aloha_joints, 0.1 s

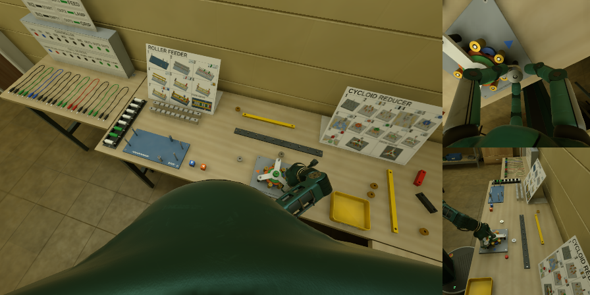R joints 61 14 77 37 -74 110, 330 -329 73, 0 -1 -100, -100 -6 1, 34, tips 0 -25 152, 22 13 152, -22 13 152. Torso joints 825. Base. Camera 95 -6 902, 48 -4 -88, -8 -100 0
[1.070, 0.240, 1.339, 0.640, -1.294, 1.918, 0.23, 0.000, -0.025, 0.152, 0.022, 0.013, 0.152, -0.022, 0.013, 0.152, 0.825, 0.000, 0.000, 0.000]

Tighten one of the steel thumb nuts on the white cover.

[1.087, 0.358, 1.160, 0.695, -1.570, 1.486, 0.30, 0.000, -0.030, 0.152, 0.026, 0.015, 0.153, -0.027, 0.015, 0.152, 0.825, 0.000, 0.000, 0.000]
